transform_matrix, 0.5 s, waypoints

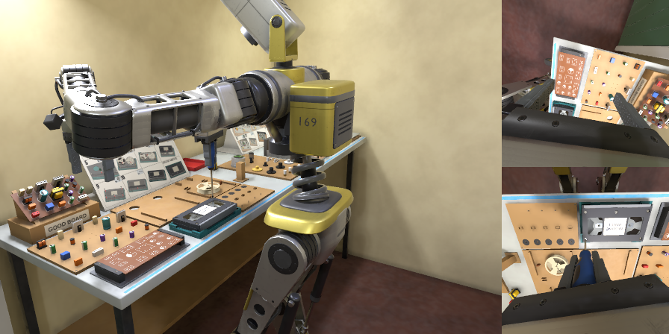R 315 -23 967, 0 0 -100, -21 98 -1, 25. L 335 383 1043, 0 0 -100, 100 -1 0, 110. Base. Camera -421 881 1304, 52 -80 -30, -84 -54 -2
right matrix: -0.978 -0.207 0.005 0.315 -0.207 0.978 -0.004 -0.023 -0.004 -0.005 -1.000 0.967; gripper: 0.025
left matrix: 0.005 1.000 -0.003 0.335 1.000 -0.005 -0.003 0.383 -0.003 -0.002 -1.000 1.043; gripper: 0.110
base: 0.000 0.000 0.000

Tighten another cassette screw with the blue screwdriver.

right matrix: -0.388 -0.922 0.009 0.316 -0.922 0.388 0.001 -0.022 -0.005 -0.007 -1.000 0.963; gripper: 0.015
left matrix: -0.002 1.000 -0.004 0.335 1.000 0.002 0.001 0.383 0.001 -0.004 -1.000 1.043
